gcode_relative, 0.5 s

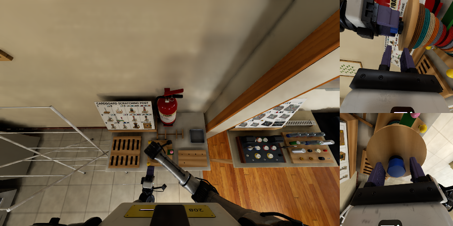R 249 89 265, 0 0 -100, -76 -64 0, 60. L 146 124 250, 100 -9 0, 0 -1 -100, 24. Base. Head 0 69. Camera 216 0 1073, 36 0 -93, 0 -100 0

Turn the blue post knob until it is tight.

G4 P0
